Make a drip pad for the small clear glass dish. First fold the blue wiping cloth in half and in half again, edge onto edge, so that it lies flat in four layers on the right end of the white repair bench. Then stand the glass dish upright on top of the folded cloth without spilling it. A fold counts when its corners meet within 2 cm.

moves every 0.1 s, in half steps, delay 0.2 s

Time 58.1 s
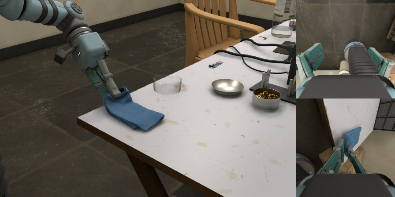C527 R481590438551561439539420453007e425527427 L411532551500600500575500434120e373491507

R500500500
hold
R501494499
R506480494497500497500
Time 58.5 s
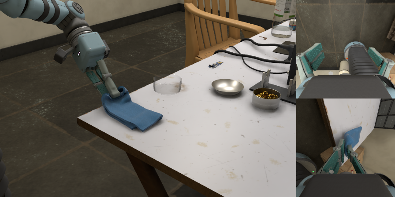C527 R481590438550561439538421452007e426525428 L411532551500600500575500434120e373491507

R508466489493500493500
R510460484490498493500
R511458483489498492500
R514460483489500489500
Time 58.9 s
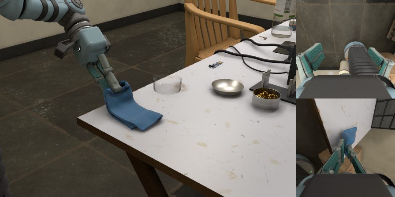C527 R482585437552558437536419455007e425527426 L411532551500600500575500434120e373491507

R517462480486500489500
R520464477484498487500
R521466476483498486500
R520470477483498486500
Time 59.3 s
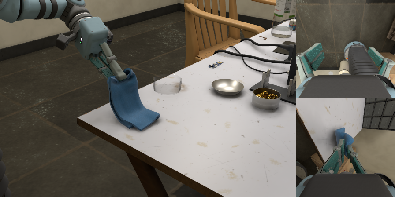C527 R486577433556549433531413462007e422530424 L411532551500600500575500434120e373491507

R517476480486498489500
R508486489
hold
hold
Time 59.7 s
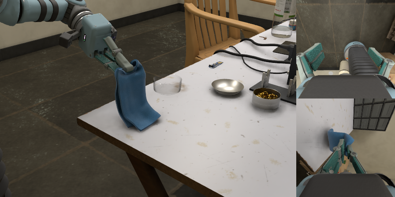C527 R490571429561538430525407471006e423531422 L411532551500600500575500434120e373491507

hold
R504488496499500499500
R507476493497500497500
R508470491497500497500
R508470491497500497500
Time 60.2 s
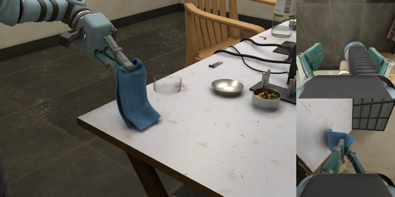C527 R490570428561537430524407472006e423531421 L411532551500600500575500434120e373491507

R508472491497500497500
R507476493497502497500
R504484496497502497500
hold
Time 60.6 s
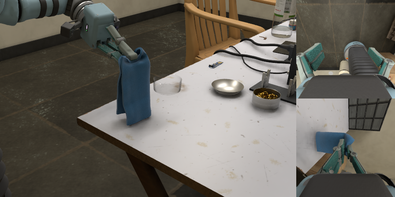C527 R492564427561535430523406473006e422532419 L411532551500600500575500434120e373491507

hold
hold
hold
hold
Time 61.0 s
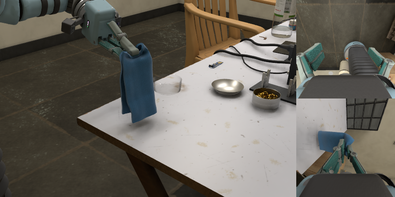C527 R492562426561534429522406474006e422532419 L411532551500600500575500434120e373491507

hold
hold
hold
hold
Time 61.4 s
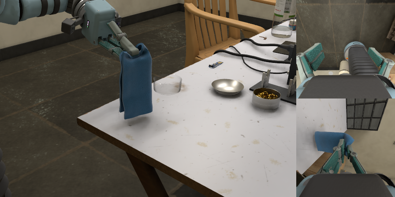C527 R492562426561534429522406474006e422532419 L411532551500600500575500434120e373491507

hold
hold
hold
hold
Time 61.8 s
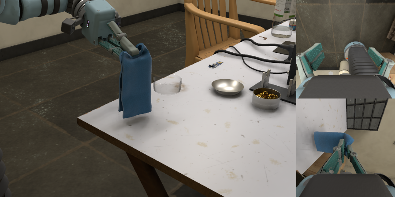C527 R492562426561534429522406474006e422532419 L411532551500600500575500434120e373491507

hold
hold
hold
hold
